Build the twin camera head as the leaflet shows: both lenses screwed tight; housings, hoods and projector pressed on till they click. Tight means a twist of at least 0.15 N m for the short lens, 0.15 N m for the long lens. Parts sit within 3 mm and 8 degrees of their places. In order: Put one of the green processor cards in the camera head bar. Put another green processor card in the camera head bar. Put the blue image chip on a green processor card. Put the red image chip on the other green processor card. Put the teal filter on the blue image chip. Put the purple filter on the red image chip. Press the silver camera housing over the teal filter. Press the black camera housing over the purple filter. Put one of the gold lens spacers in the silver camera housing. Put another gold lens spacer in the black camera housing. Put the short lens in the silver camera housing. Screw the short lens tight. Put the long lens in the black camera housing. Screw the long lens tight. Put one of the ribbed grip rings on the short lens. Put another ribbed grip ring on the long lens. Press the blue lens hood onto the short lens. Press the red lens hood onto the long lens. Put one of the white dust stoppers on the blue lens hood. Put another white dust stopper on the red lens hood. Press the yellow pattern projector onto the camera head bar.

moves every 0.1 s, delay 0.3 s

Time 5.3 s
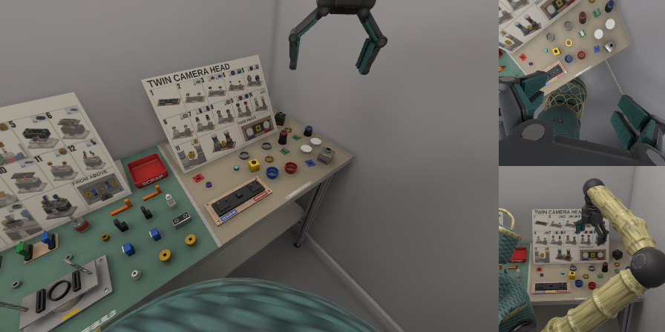C544 R537533348500600501598500480112e628479270 E512545

hold
B496500496
B485500484
B471501469
B458502455
R501498496 B449503445
B443503440
B440503438
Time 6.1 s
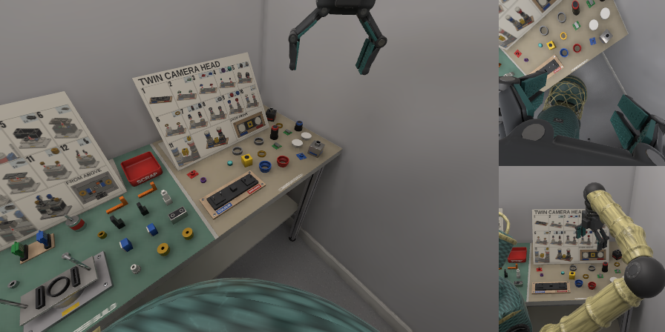C545 R537533348500600500598500480112e627479274 E512545

B442503440
B449503446
B459502458
R499501503 B472501473
R498501503 B487500489
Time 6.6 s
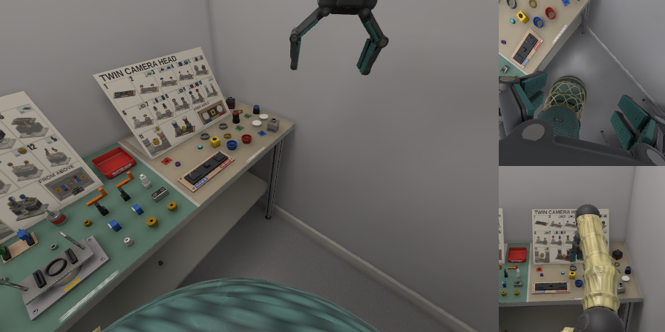C544 R537533347500600501598501480112e628480270 E512545

R498501504 B497500502
B500500512
R499500500 B500500521
B501500531
B501500540
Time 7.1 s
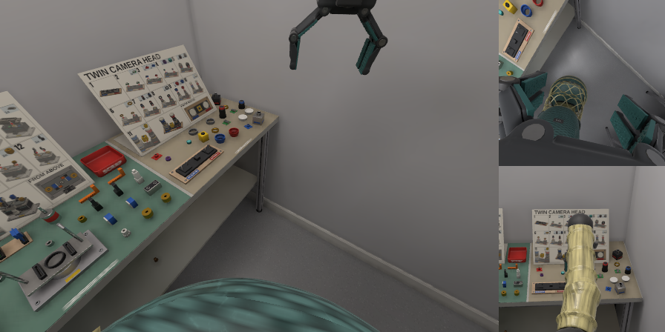C544 R537533348500600501598501480112e628479270 E512545

R499501502 B501500549
R498500500 B501500557
B500500564
B500500569
B500500574
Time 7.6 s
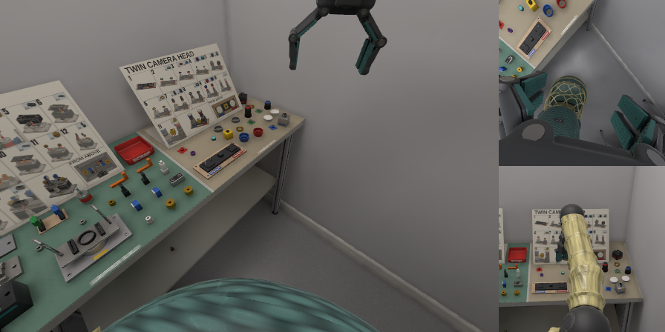C544 R537533348500600501598501480112e628479270 E512545

R499499500 B500500578
B500500581
B500500582
R499500500 B500500582
B500500581
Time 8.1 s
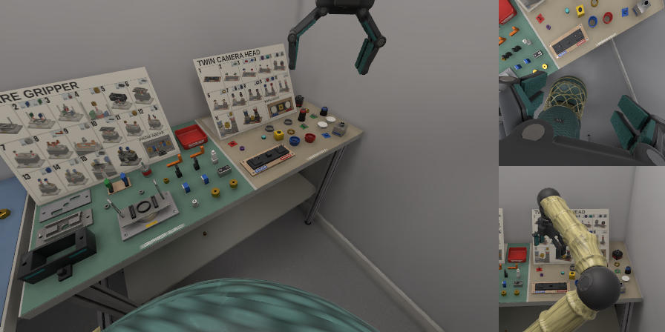C544 R537533348500600501598500480112e629479266 E512545

B500500578
B500500574
B500500570
B500500564
B500500557
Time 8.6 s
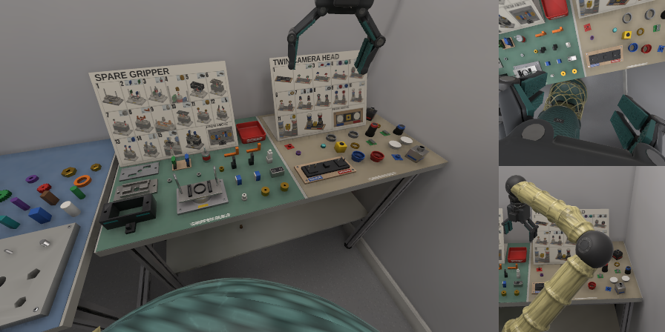C545 R536533348500600500598500480112e629479266 E512545

R501500499 B500500550
B500500542
B500500533
B500500523
B500500513
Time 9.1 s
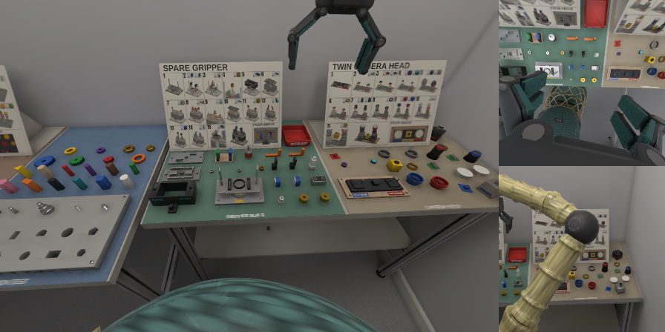C545 R537533348500600501598500480112e628479268 E512545

R501499499
hold
hold
hold
hold
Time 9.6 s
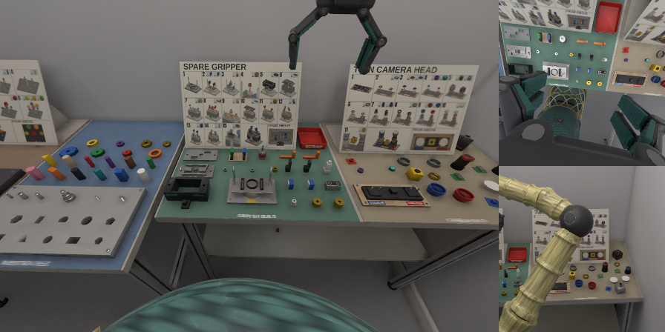C545 R537533348500600501598500480112e628479270 E512545

E487497
E461490
E426481
E395473
E373467
E365465
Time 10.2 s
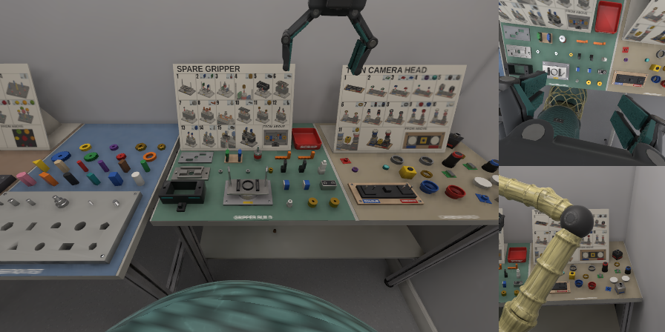C544 R531533349500600501599500486112e625479276 E509544

E372467
E394473
E429481
hold
hold
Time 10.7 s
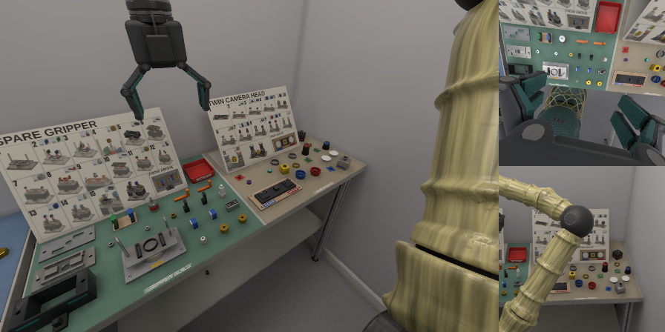C534 R454537342499600500588500547112e573483339 E473535

hold
hold
hold
hold
R500500500
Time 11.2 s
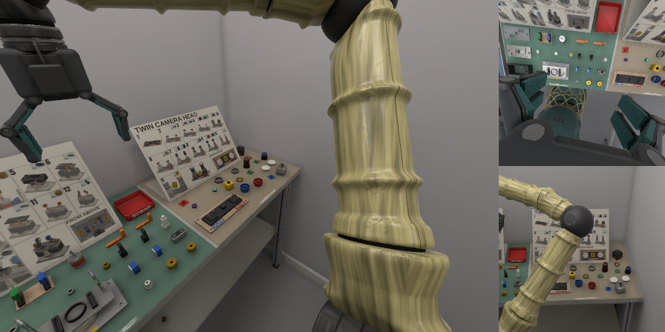C531 R427538327499600500574500567112e544485353 E459531

R505501506
R511502514
R520503524500501500500
R526504532e528516513
R531505538500501500500e532520516
R532506541500502500500e534521514
R533505542e534521512
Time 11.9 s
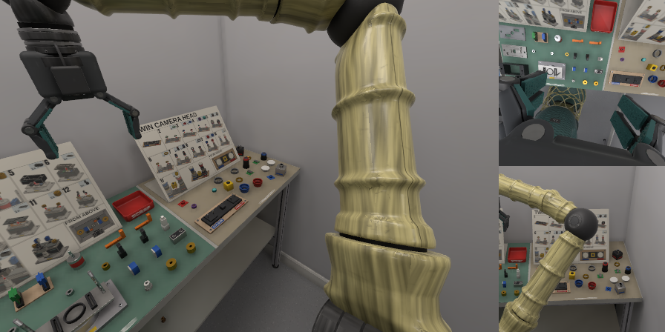C531 R430539331499600500574501567112e549487355 E459531

R533505541500501499500e533522511
R533505542500502499500e531522510
R534506542501502499500e531523508
R534505541e530523507
R533505541501502499500e528523506
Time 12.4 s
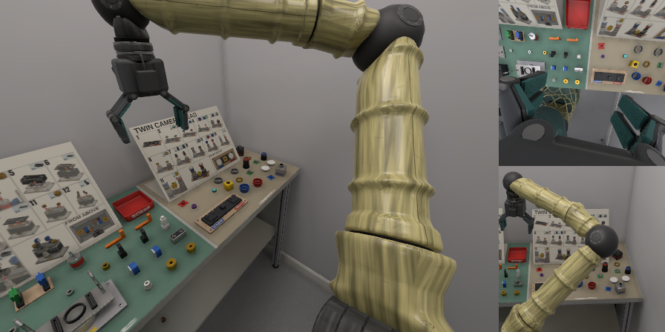C531 R449542354499600499576501565112e568499363 E459531

R533505542e526522505
R533506542500502499500e525523505
R533505542e524522504
R533505542501501499500e522521503
R533505541501502499500e521521502
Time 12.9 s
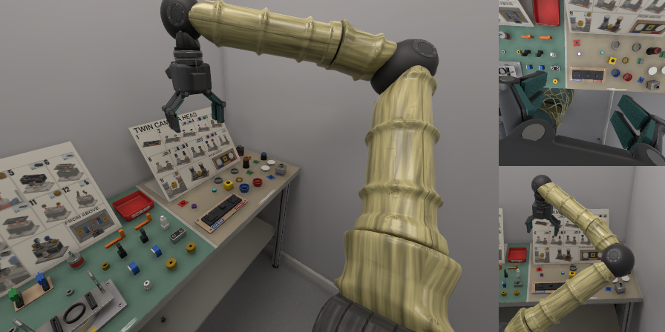C531 R467545377499600500578501563112e584511367 E459531

R533504541e519520502
R533504542501501500500e517519501
R533505541501502500500e516518501
R533505541e513517501
R533505541501501499500e511515501
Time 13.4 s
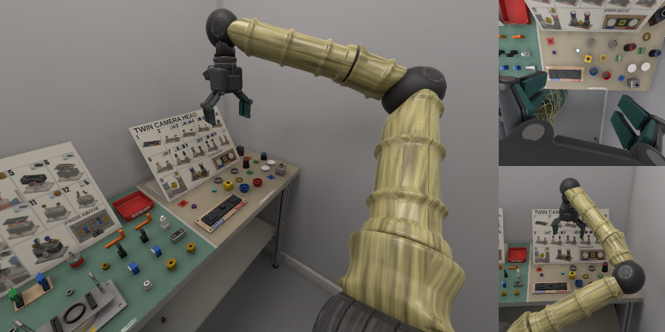C531 R483548398500600499580501560112e595524369 E459531

R532505540501502499500e509513501
R529504536e507510501
R522502528e504507501
R515501520501501499500
R507500510
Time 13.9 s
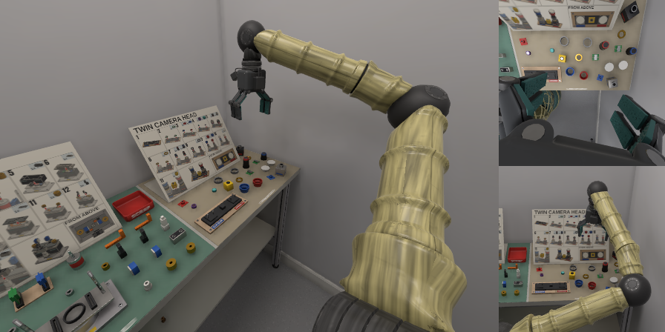C531 R501552420499600499581501559112e603533370 E459531

hold
hold
hold
hold
hold
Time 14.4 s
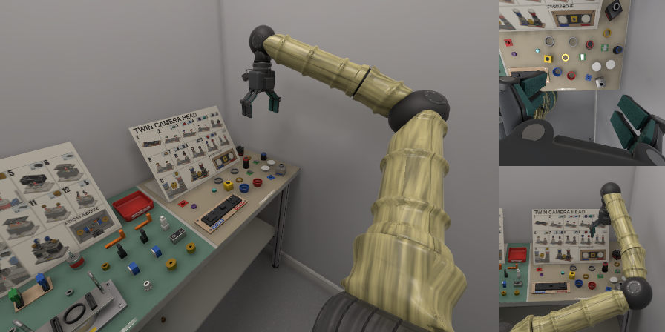C531 R510553432500600500582500557112e604535370 E459531

hold
R499498499
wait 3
R496507502500498500460
R492516505500496500460
R488529509500495500460
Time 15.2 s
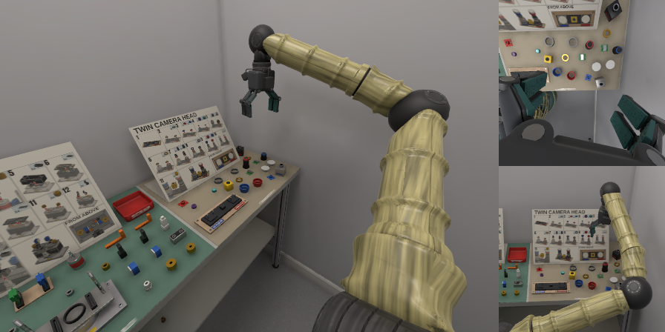C531 R510553432500600500582500557112e604535370 E459531

R487540511500493500460
R486547512500492500460e496516509
R487551511501491500471e497517509
R489554510501491501500e499516507
R491553507500491501500e500516506
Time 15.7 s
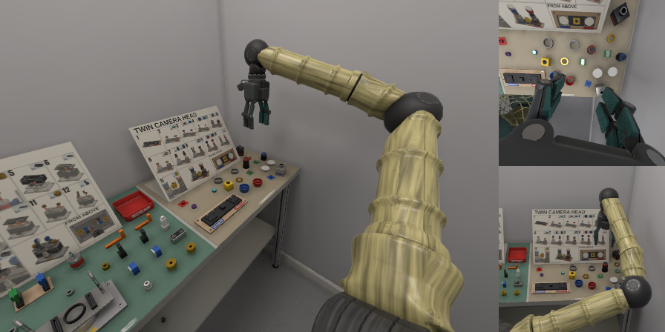C531 R505565435500600500577500563056e602537372 E459531

R494552505500491501500
R495547504500492500500
R497535502501494500500
R498522500501496501500
R500510498
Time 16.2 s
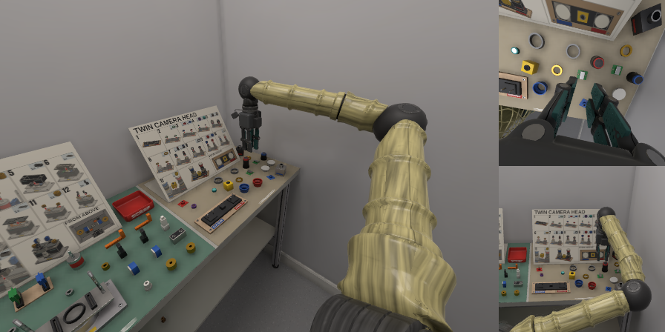C531 R500593440500600500566500575028e600545376 E459531

hold
hold
R499499500
hold
hold
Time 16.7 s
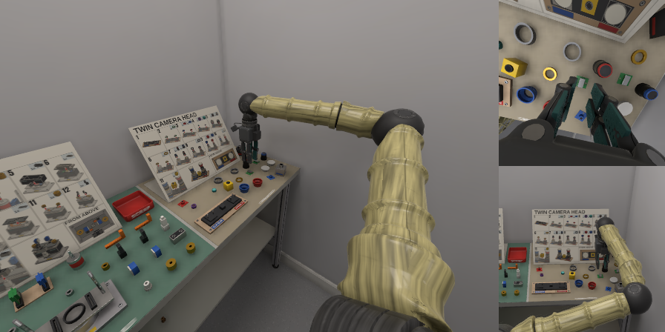C531 R499604440500600500561500579028e601548377 E459531

hold
R500507499
R500516498
R500527499e502510502
R500531499e501511503
R500527499500499500500e501509502
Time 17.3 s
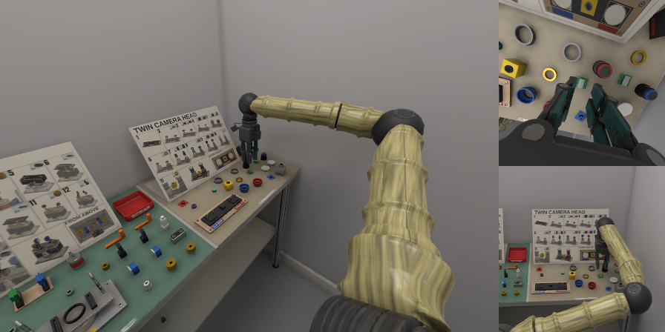C531 R499604440500600500561500579028e601548377 E459531

R500519499e499506502
R499511499
R499505500
hold
hold
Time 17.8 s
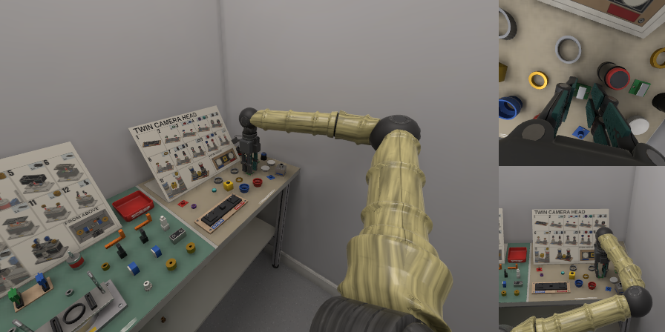C531 R499618440500600500560500580028e601553378 E459531

R500499499500500500480
R500499499
hold
hold
R499498499
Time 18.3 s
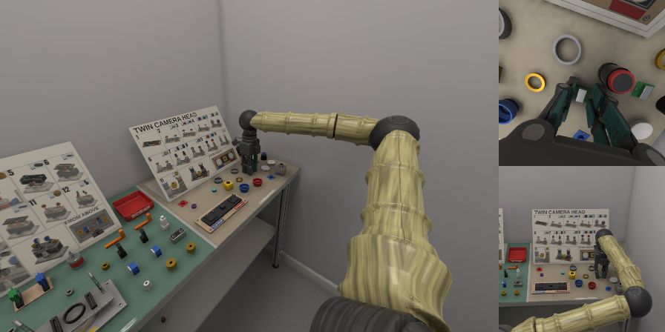C531 R499620440500600500560500580026e601553378 E459531

R499490499500500500495
R499481498
R498474495
R495472488
R488476474e501494498
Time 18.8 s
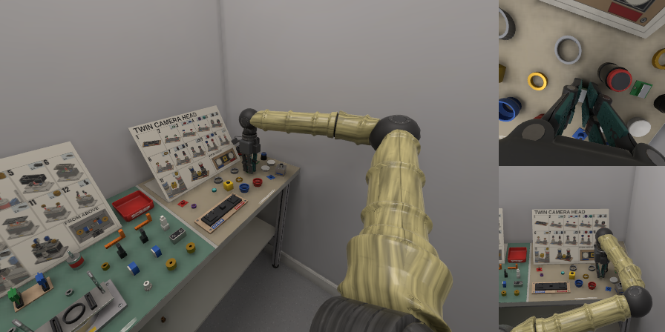C531 R499618440500600500560500580012e601553378 E459531

R483482460e502497498
R480487452500500499500
R478490450
R477492449
R477494448e495491500
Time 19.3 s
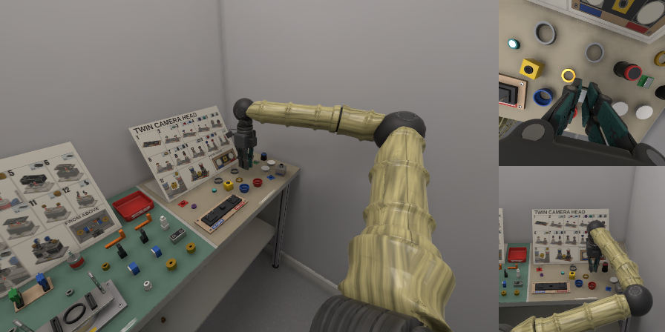C531 R494606427500600501560499580012e602549377 E459531

R477496447e492490501
R477497448e489488502
R477498448e487486502
R477500447e484485503
R477502449e481483503
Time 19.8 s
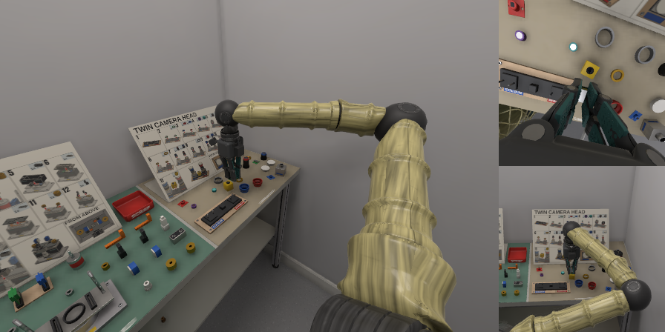C531 R483603402500600501560499580012e600544376 E459531

R478504451e479483503
R481508458e480486503
R485511467e483490504
R491513480e489496504
R496513490e494501503
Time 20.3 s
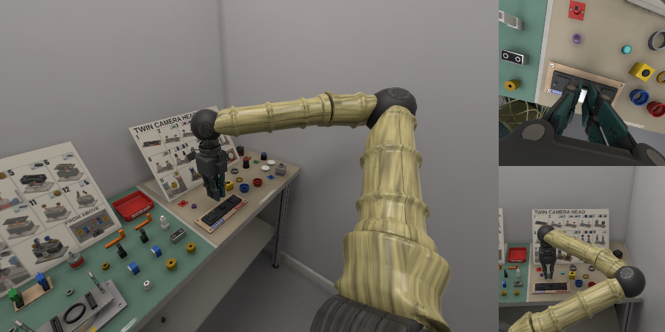C531 R471603373500600501560499580012e591535378 E459531

R499508496
hold
hold
hold
hold
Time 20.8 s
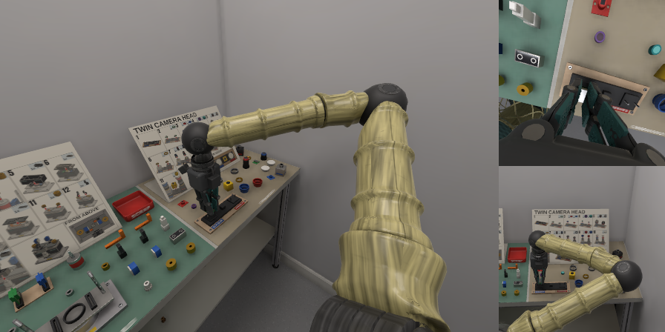C531 R468608365500600500560500580012e585533379 E459531

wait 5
R500500500
hold
R500501500
hold
hold
hold
R499500499
R499502498
R499503497
R500504498
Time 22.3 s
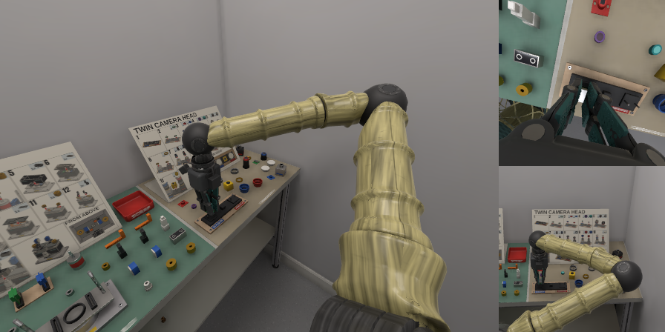C531 R468609365500600500560500580012e585533379 E459531

R500504499
R500504500
R500505500
R500506500
R500504499
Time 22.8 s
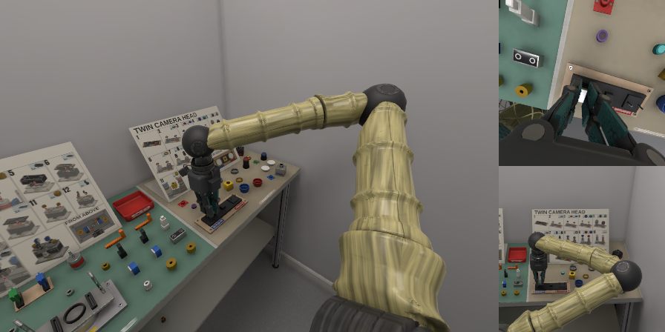C531 R468610364500600500560500580012e585533379 E459531

R500504499
R500504500
R500504500
R500503500
hold
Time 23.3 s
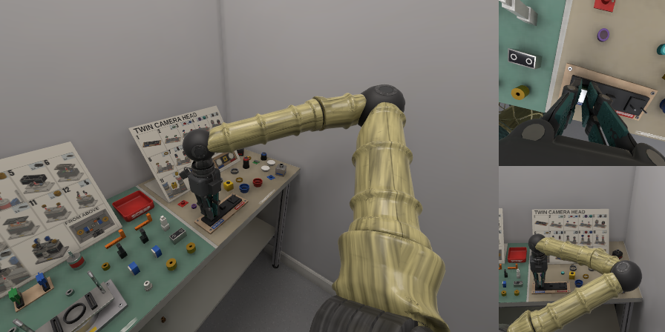C531 R468613364500600500560500580012e584534380 E459531

hold
R500501499501500500510
R500501499501500500508
hold
hold
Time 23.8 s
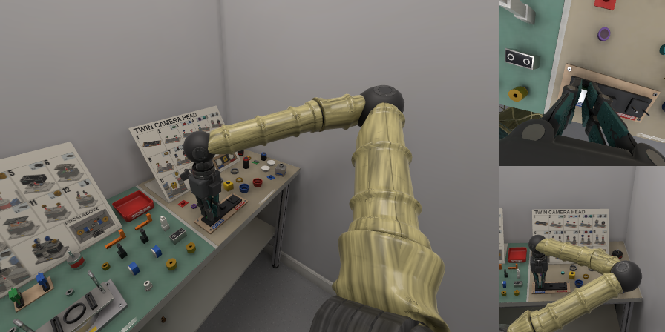C531 R468614364500600500560500580013e584534380 E459531

R499496500
R499488500
R500477500500500500507e503495496
R500469500e504494495
R503470508e507496495
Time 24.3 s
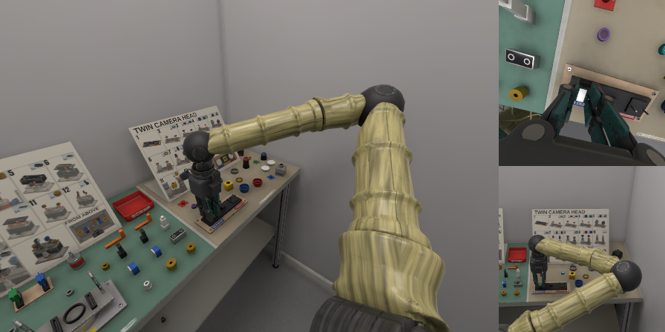C531 R468613364500600500560500580020e584534380 E459531

R508476521e512503496
R514483534e517509496
R518488543e518515497
R519491547
R520494548500500499500
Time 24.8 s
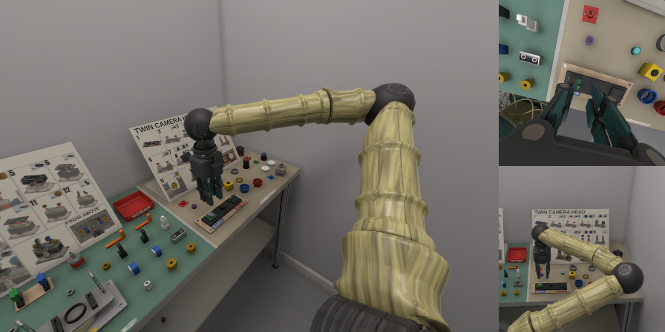C531 R470600371499600500560500580027e588532378 E459531

R520495549500499499500
R520497549
R520498549e509513500
R520499549
R520501549
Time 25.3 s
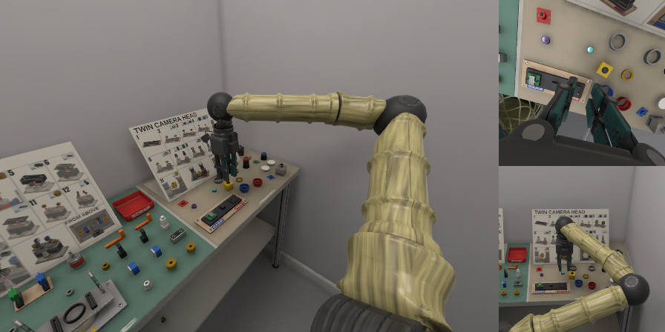C531 R480595397500600499560501580027e597539376 E459531

R519501549
R519502549
R519503549501499500500e497506504
R519505549e497506504
R519507549e494504505
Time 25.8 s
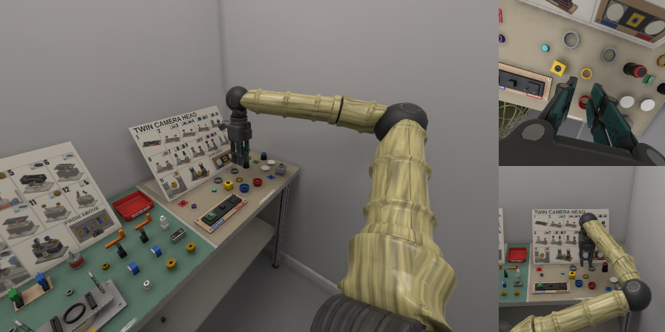C531 R490595420500600499559501580027e600544376 E459531

R519508548
R518511547
R517515544
R515521539
R511521529
